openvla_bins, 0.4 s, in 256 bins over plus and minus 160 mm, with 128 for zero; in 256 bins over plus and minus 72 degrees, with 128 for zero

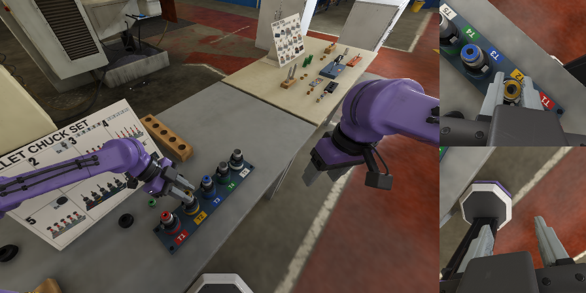R 248 74 429, 0 66 76, 98 -15 13, 59. L -97 140 525, 64 58 51, -16 74 -65, 25. Base. Head 0 49. Camera 1474, 0 -66 -75

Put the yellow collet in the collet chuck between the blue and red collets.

128 128 128 128 128 128 161 128 132 133 128 128 128 1 128 128 128 128 128
